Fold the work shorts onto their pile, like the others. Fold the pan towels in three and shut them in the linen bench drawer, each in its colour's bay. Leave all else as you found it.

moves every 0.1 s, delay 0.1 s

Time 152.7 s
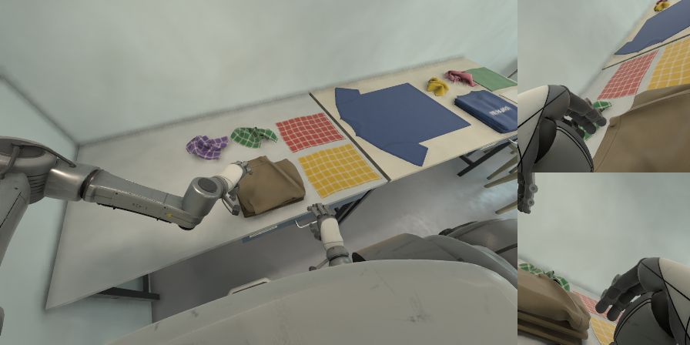C554 R554671323481573566499433574048t513518634i525583636m506583635r489584631e637608258 L489649343510597524461526412096t509505633i525393635m506393635r488392631e393570300 E483554

R499500499
hold
hold
hold
B496497501
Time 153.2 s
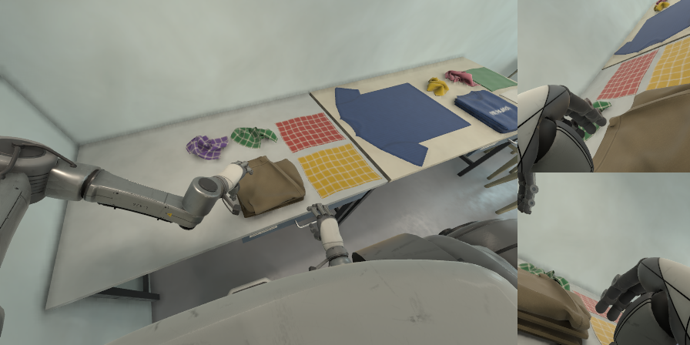C554 R554671323481573566499433574048t513518634i525583636m506583635r489584631e637609258 L489649344510597524461526412096t509505633i525393635m506393635r488392631e393570300 E483554

B489490502
B480481503
B471473505
R504499497 B464466506
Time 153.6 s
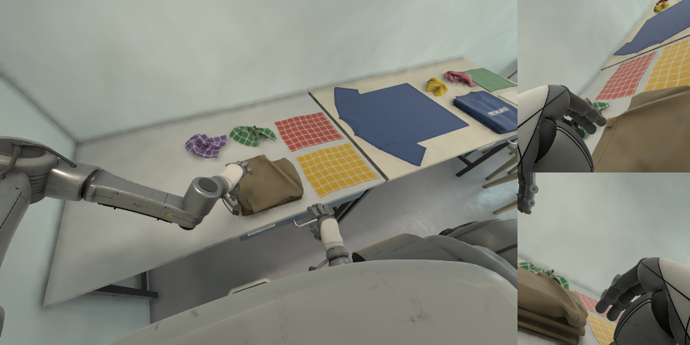C554 R555671322482573566499433574048t513518634i525583636m506583635r489584631e639608256 L490649343511597524461526412096t509505633i525393635m506393635r488392631e396570299 E483554

B458461507
B454458507
B452456508
B453456508
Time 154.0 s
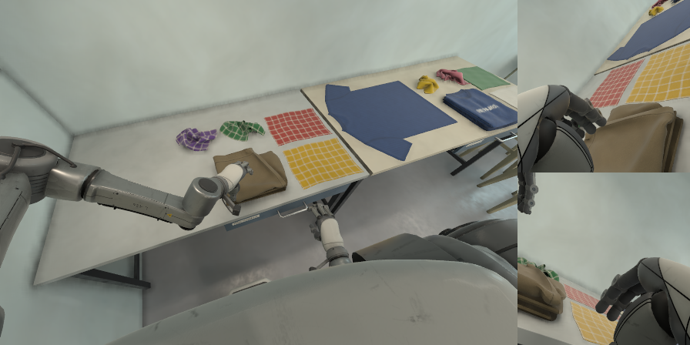C554 R554671322481573566499433574048t513518634i525583636m506583635r489584631e637608257 L489649343510597524461526412096t509505633i525393635m506393635r488392631e393570300 E483554

B455458508
B460462506
B465468505
B473475505
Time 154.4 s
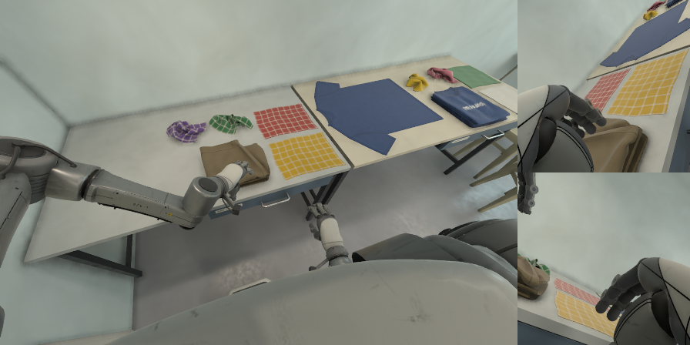C554 R553671323481573566499433574048t513518634i525583636m506583635r489584631e637609258 L488649344510597524461526412096t509505633i525393635m506393635r488392631e394570299 E483554

B481483504
B491491501
hold
hold
